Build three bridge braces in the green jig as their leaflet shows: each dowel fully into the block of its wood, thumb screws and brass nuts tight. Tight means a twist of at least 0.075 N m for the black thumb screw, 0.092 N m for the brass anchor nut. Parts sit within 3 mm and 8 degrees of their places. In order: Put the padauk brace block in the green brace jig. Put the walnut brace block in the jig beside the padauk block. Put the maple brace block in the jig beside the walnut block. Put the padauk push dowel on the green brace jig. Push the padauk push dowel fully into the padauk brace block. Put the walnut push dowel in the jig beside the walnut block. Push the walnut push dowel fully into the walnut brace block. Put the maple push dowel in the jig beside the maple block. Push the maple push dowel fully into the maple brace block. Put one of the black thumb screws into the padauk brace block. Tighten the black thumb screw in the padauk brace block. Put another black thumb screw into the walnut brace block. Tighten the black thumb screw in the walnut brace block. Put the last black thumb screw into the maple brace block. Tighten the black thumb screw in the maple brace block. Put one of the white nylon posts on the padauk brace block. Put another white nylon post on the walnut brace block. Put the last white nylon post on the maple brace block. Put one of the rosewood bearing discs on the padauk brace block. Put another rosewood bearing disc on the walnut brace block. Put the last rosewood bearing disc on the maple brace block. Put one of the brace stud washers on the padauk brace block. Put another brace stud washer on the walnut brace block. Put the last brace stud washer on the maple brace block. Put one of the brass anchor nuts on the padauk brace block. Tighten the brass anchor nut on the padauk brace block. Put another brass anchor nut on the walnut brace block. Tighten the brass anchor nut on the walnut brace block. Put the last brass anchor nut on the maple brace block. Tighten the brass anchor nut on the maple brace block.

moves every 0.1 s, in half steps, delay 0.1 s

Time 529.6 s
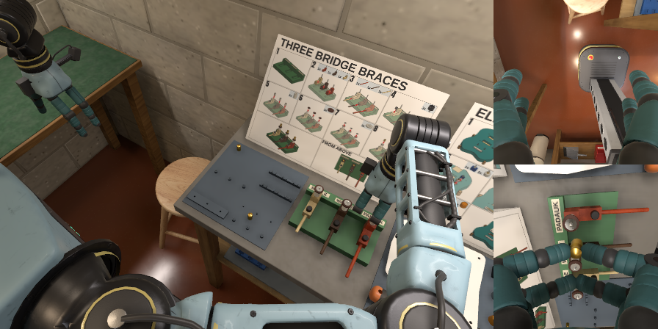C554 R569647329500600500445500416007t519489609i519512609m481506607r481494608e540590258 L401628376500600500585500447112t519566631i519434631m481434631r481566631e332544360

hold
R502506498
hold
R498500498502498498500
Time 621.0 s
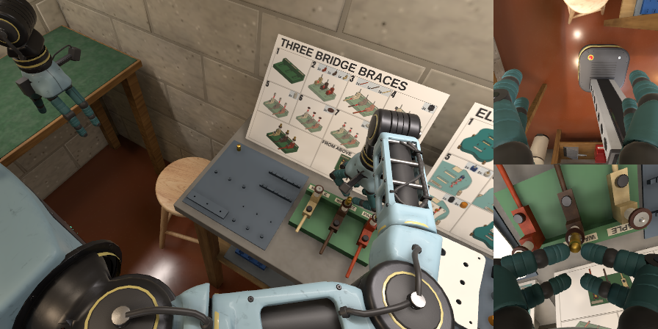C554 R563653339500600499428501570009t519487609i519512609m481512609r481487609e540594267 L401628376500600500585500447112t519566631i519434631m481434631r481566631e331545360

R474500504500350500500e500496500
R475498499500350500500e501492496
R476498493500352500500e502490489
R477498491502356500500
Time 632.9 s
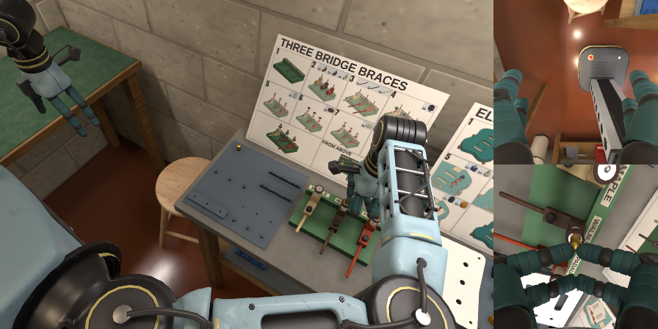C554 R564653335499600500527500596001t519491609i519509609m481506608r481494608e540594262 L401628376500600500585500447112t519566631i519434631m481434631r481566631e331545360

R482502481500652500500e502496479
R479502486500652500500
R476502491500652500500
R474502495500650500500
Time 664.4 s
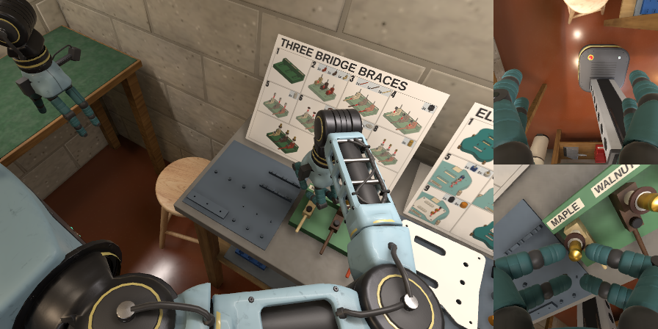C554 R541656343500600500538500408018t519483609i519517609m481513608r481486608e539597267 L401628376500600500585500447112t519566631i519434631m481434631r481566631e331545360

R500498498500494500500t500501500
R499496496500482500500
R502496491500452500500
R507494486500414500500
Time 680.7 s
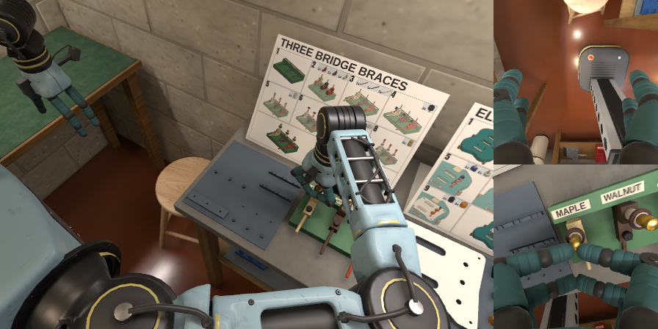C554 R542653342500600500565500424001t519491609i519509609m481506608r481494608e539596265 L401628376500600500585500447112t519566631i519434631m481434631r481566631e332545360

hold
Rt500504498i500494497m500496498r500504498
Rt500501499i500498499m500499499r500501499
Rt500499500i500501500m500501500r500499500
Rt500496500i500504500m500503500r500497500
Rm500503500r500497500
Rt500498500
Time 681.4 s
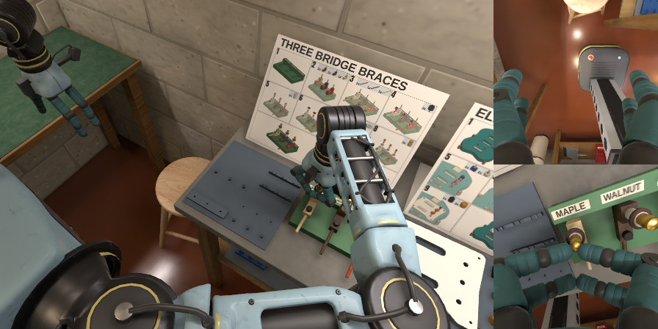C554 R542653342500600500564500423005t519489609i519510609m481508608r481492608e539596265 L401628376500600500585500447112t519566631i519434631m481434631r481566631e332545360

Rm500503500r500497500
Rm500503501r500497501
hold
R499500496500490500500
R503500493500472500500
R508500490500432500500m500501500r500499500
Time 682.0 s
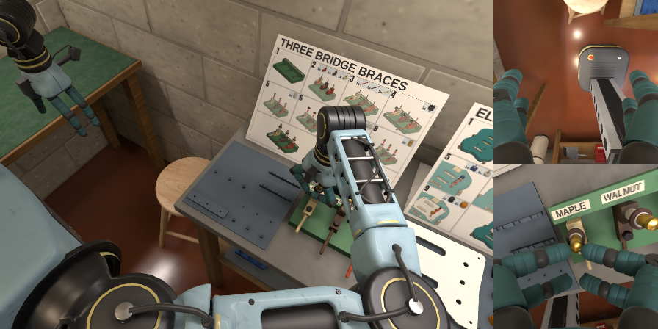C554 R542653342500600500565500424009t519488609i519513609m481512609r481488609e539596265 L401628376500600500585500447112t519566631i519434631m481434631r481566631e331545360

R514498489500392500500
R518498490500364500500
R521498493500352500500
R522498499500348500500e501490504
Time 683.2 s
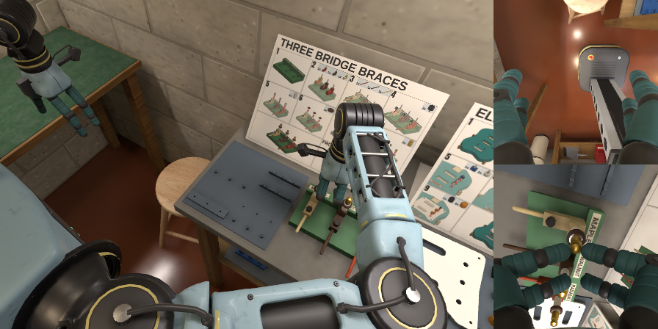C554 R550653344500600499520501598009t519488609i519513609m481513609r481487609e539595268 L401628376500600500585500447112t519566631i519434631m481434631r481566631e331545360

R490500521502346500500
R486498519502346500500
R481498516500346498500e496496521
R478498511500348498500e498496517
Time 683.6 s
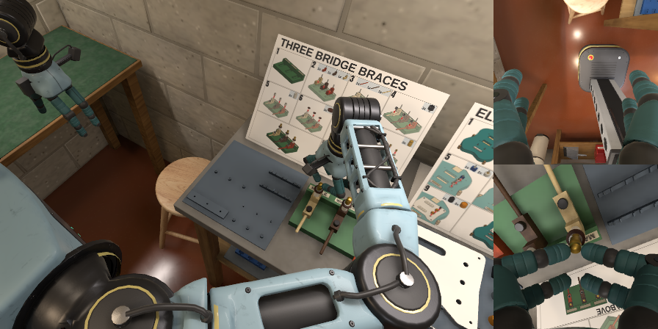C554 R549653348500600500438500578009t519488609i519513609m481513609r481487609e539595272 L401628376500600500585500447112t519566631i519434631m481434631r481566631e331545360

R477498507500348500500e498494511
R476500501500348500500e500494500
R474500495500346500500
R476498491500346500500
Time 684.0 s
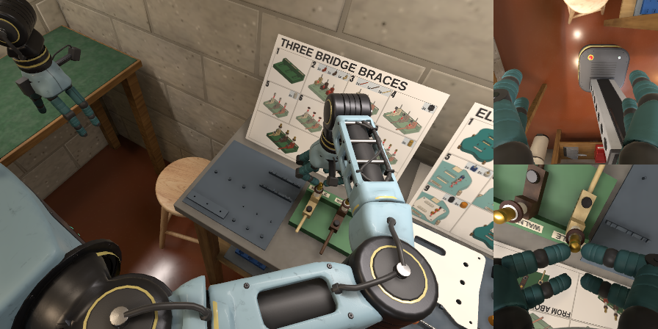C554 R545653350500600500400500503009t519488609i519513609m481513609r481487609e538594273 L401628376500600500585500447112t519566631i519434631m481434631r481566631e331545360

R479498486500348500500
R482498483500360500500
R486500483500376500500
R491500486500404500500
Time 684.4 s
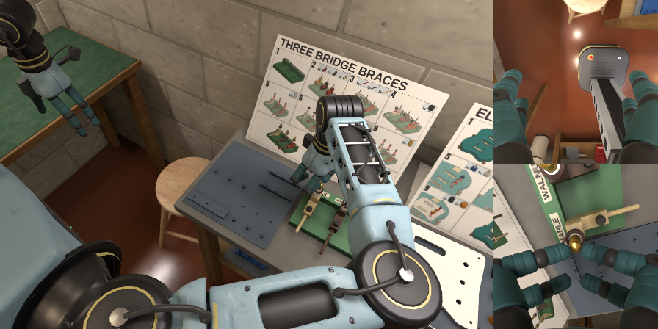C554 R542653348500600500432500427009t519488609i519513609m481513609r481487609e539594272 L401628376500600500585500447112t519566631i519434631m481434631r481566631e331545360

R494500489500432500500
R496498493500462500500
hold
hold
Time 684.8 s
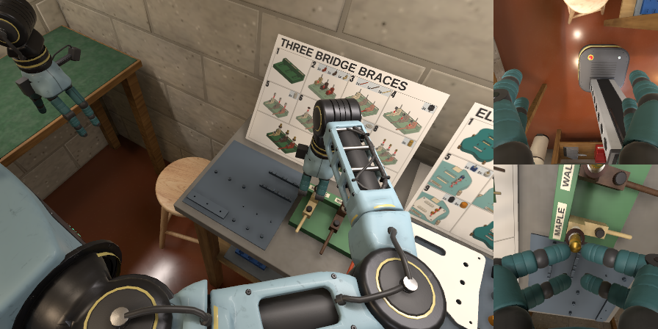C554 R541653346500600500471500404009t519488609i519513609m481513609r481487609e539594270 L401628376500600500585500447112t519566631i519434631m481434631r481566631e331545360

hold
hold
Rt500505500i500495500m500495500r500505500
hold
Rt500505500i500495500m500495500r500505500
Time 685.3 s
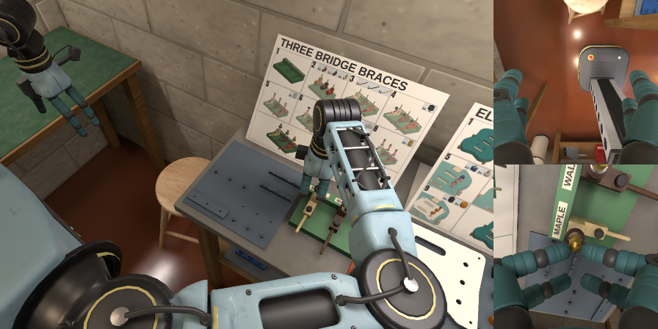C554 R541653346500600500473500404007t519489609i519512609m481512609r481488609e539594270 L401628376500600500585500447112t519566631i519434631m481434631r481566631e331545360

Rt500499500m500495500r500505500
Rt500501499i500498499m500499500r500501500
Rt500503498i500496497m500498498r500502498
Rt500505496i500494495m500496495r500504495
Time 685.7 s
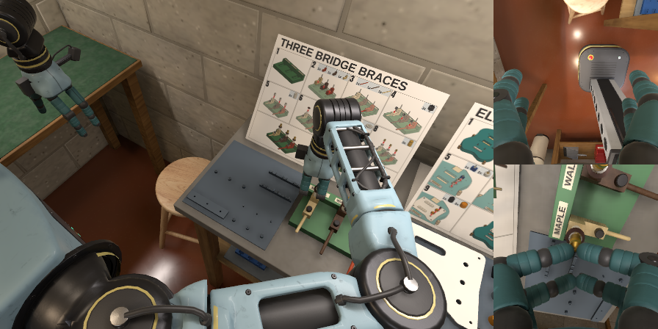C554 R540653346500600500473500404002t519491609i519509610m481507609r481493609e539594270 L401628376500600500585500447112t519566631i519434631m481434631r481566631e331545360

R500500500500512502500m500495495r500505495
R501502504500530500500t500506496i500493494e499492506
R504502509500568500500i500493495
R509502512500606500500t500505497m500496498
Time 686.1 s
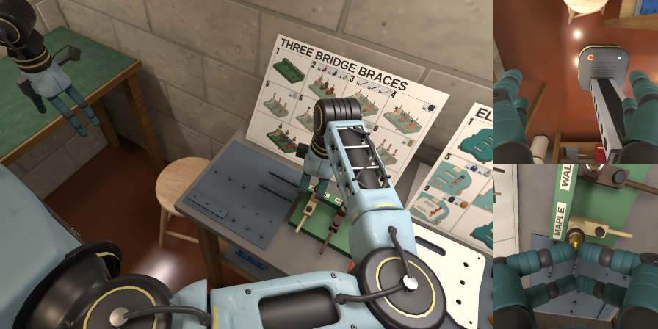C554 R541653347500600500464500407002t519491609i519509609m481506607r481494607e539593270 L401628376500600500585500447112t519566631i519434631m481434631r481566631e331545360

R513500514500634500500
R517502513500648500500
R520502508500654500500
R523502503502654500500e498504511
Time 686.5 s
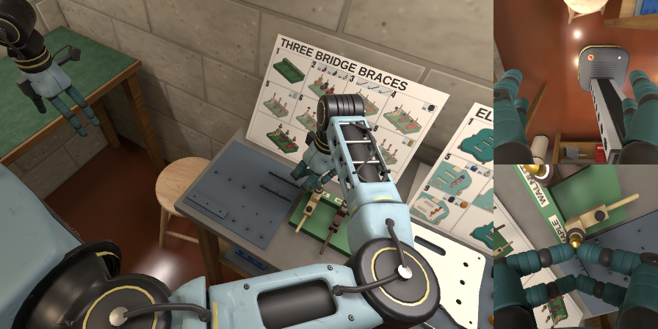C554 R543653349500600500411500455002t519491609i519509609m481506607r481494607e539594273 L401628376500600500585500447112t519566631i519434631m481434631r481566631e332545360

R522502497502654500500e499502506
R523502493500654500500
R522502487500654500500
R519502484500654500500
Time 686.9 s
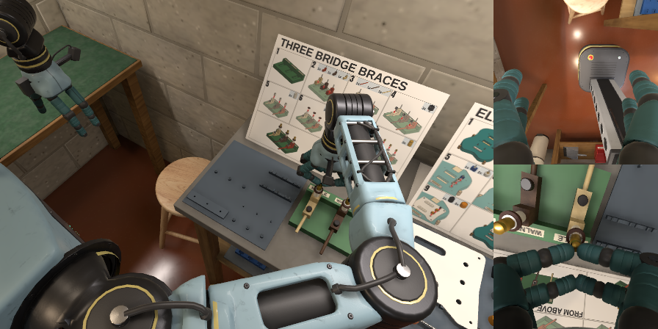C554 R547653349500600500408500539001t519491609i519509609m481506607r481494607e538594273 L401628376500600500585500447112t519566631i519434631m481434631r481566631e332545360

R514502479500654500500e503502487
R511502475500654500500e504498481
R507502474500654498500e504498479
R500502473500654498500e504500479
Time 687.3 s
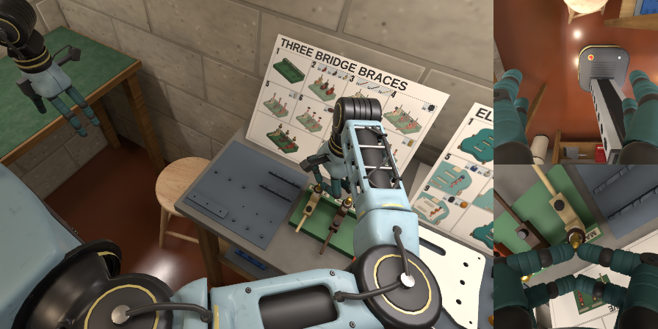C554 R550653347500600500470500596001t519491609i519509609m481506607r481494607e539594271 L401628376500600500585500447112t519566631i519434631m481434631r481566631e331545360

R496502474500654500500e503502475
R491502475500654500500e503500475
R487502476500654500500
R483502479500654500500
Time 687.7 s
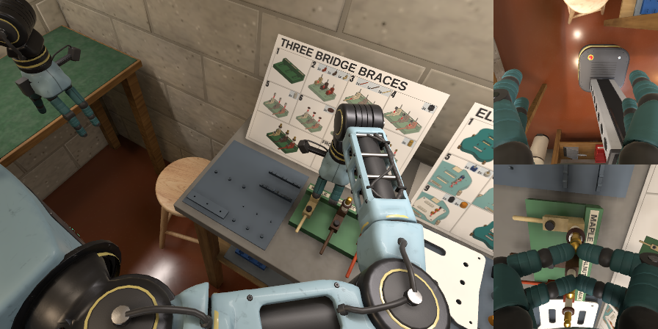C554 R549653343500600500554500584001t519491609i519509609m481506607r481494607e539594267 L401628376500600500585500447112t519566631i519434631m481434631r481566631e331545360

R478502484500654500500
R477502489500654500500
R474502495500654500500
R473502500500652500500e499504504
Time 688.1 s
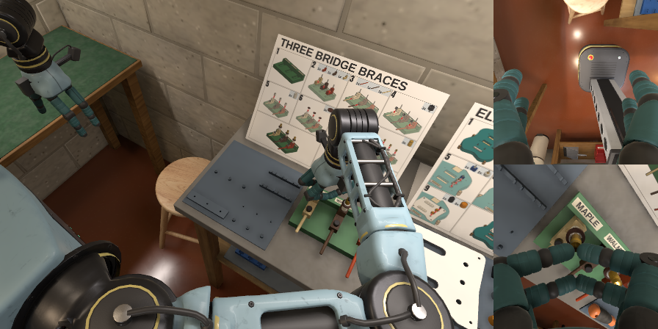C554 R546653340500600500599500513001t519491609i519509609m481506607r481494607e540595264 L401628376500600500585500447112t519566631i519434631m481434631r481566631e331545360

R477502505500642500500e499500506
R481502506500626500500
R485502507500596502500
R491502506500568502500
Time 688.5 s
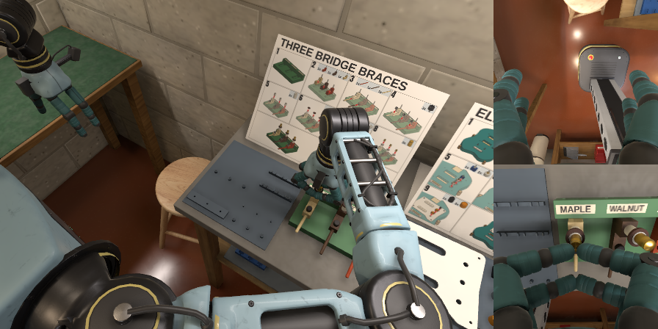C554 R542653341500600500580500440001t519491609i519509609m481506607r481494607e540595264 L401628376500600500585500447112t519566631i519434631m481434631r481566631e332545360

R495502503500538500500
hold
hold
hold
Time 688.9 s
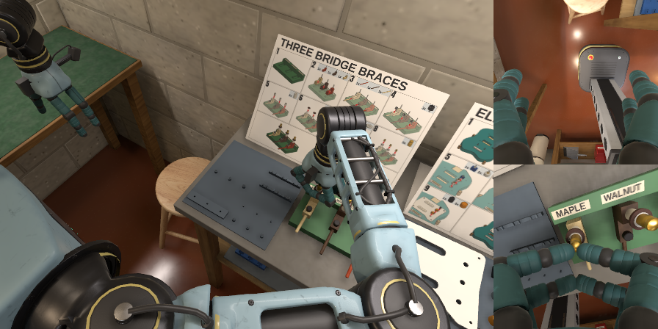C554 R542653342500600500564500423001t519491609i519509609m481506607r481494607e539596265 L401628376500600500585500447112t519566631i519434631m481434631r481566631e332545360

hold
Rt500504498i500494496m500497498r500503498
Rt500501499i500498499m500499499r500501499
Rt500499500i500501500m500501500r500499500
Rt500496500i500504500m500503500r500497500
Rm500503500r500497500
hold
Ri500501500m500503500r500498500
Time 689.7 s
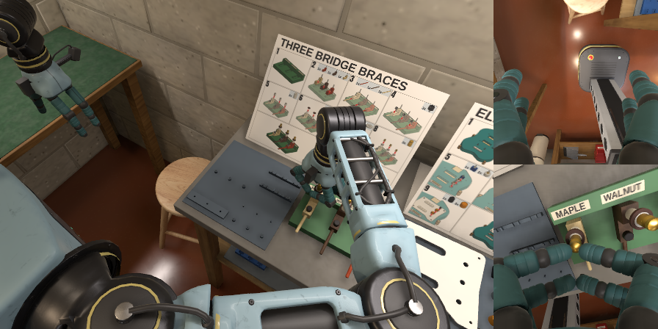C554 R542654342500600500564500423007t519488609i519511609m481508607r481492607e539596265 L401628376500600500585500447112t519566631i519434631m481434631r481566631e332545360

R499498496500488500500m500503501r500498501
R503498493500470500500r500498501
R509498492500432500500m500502501r500498501
R514498489500394500500r500498501
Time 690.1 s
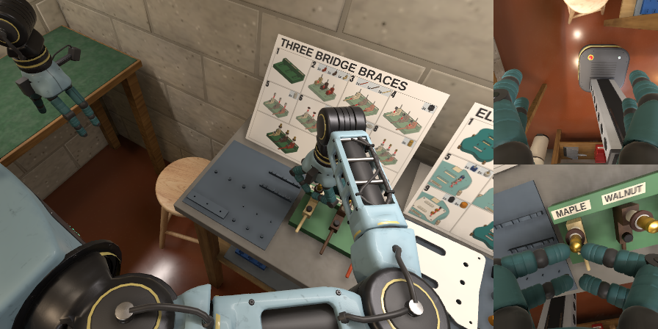C554 R542654342500600500569500427009t519487609i519512609m481511608r481489608e539596265 L401628376500600500585500447112t519566631i519434631m481434631r481566631e331545360

R518498490500366500500
R521498493500352500500e500494502
R522498497500348500500e501492504
R523498503500348500500e500492510
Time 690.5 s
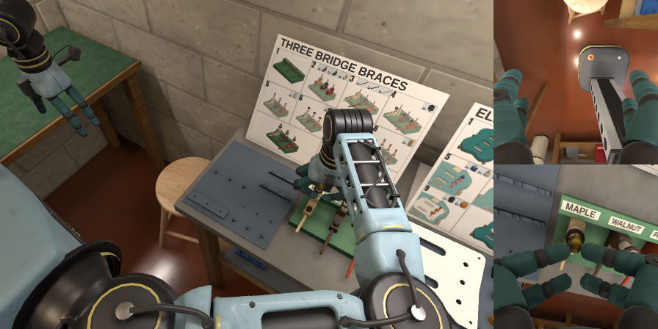C554 R545654341500600500599500485009t519487609i519512609m481512609r481488609e540596264 L401628376500600500585500447112t519566631i519434631m481434631r481566631e331545360

R520498508500348500500e499498516
R517498513500346500500e498500521
R514500515500346500500e498496521
R510498518500346500500
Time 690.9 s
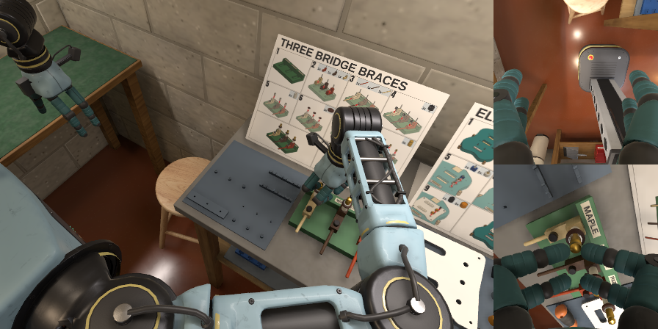C554 R548654342500600500575501566009t519487609i519512609m481512609r481488609e539595266 L401628376500600500585500447112t519566631i519434631m481434631r481566631e332545360

R507498521502346500500
R501498522500348500500
R497498523502348500500
R491498523502348498500
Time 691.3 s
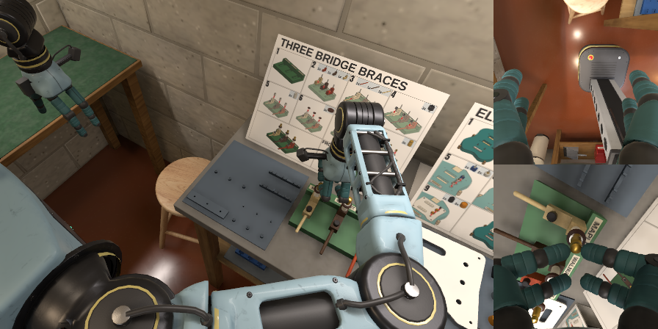C554 R550654345499600500498500600009t519487609i519512609m481512609r481488609e539594269 L401628376500600500585500447112t519566631i519434631m481434631r481566631e331545360

R485500517502346498500e496498521
R481500514500346498500e497492515
R478498511500346500500
R477498507500348500500
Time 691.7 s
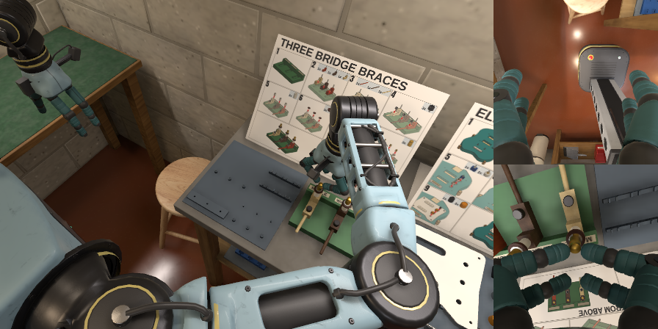C554 R548654349500600500422500563009t519487609i519512609m481512609r481488609e539594273 L401628376500600500585500447112t519566631i519434631m481434631r481566631e332545360

R476498501500348500500
R475500497500348500500
R476498491500346500500e502494491
R479498486500348500500
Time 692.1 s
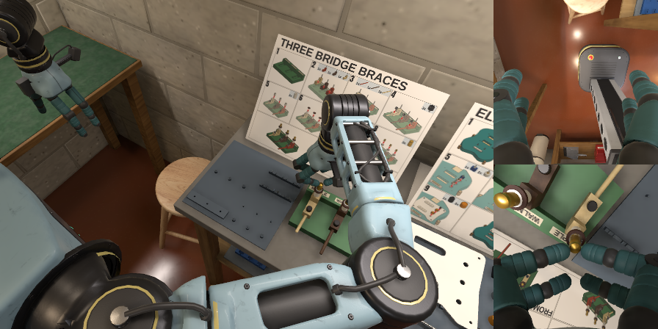C554 R544654350500600500402500482009t519487609i519512609m481512609r481488609e538594273 L401628376500600500585500447112t519566631i519434631m481434631r481566631e332545360

R482498483500358500500
R486498483500376500500
R491500486500404500500
R494500489500432500500
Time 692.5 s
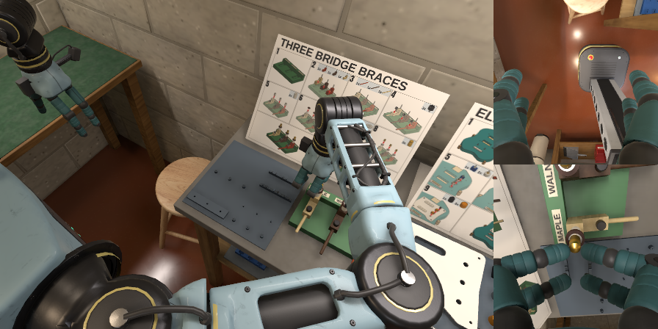C554 R541653348500600500446500416009t519487609i519512609m481512609r481488609e539593271 L401628376500600500585500447112t519566631i519434631m481434631r481566631e331545360

R496500493500462500500
hold
hold
hold
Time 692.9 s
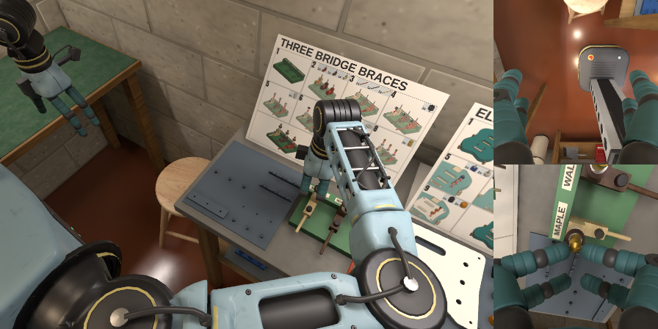C554 R541654346500600500473500404009t519487609i519512609m481512609r481488609e539593270 L401628376500600500585500447112t519566631i519434631m481434631r481566631e331545360

hold
Rt500505500i500495500m500496500r500505500
hold
Rt500505500i500495500m500495500
Rt500499500i500501500m500495500r500505500
